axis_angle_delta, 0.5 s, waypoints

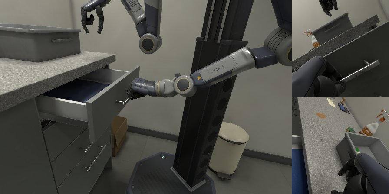R 306 -339 1035, 0 0 -100, 100 0 0, 22, tips 15 21 124, 15 72 125, 6 44 74, -10 41 66, -22 39 60. L 217 -120 789, 25 -54 -80, -58 58 -57, 0, tips 16 -44 123, 16 -56 125, 6 -44 67, -10 -40 60, -21 -39 54. Camera 495 420 1067, -49 -77 -41, -85 52 7

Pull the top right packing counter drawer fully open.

right position: 0.0 0.0 0.0; gripper: 2.2; thumb: 0.0 0.0 0.0; index: 0.0 0.0 0.0; middle: 0.0 0.0 -0.1; ring: 0.0 0.0 0.0; little: 0.1 0.0 -0.1
left position: -8.4 8.3 0.1; rotation: 0.45 0.00 0.89 0.7; gripper: 0.0; thumb: 0.5 -3.4 -2.1; index: 0.8 3.9 -2.4; middle: 0.0 -0.1 -0.4; ring: -0.1 -0.2 -0.4; little: 0.0 -0.2 -0.3
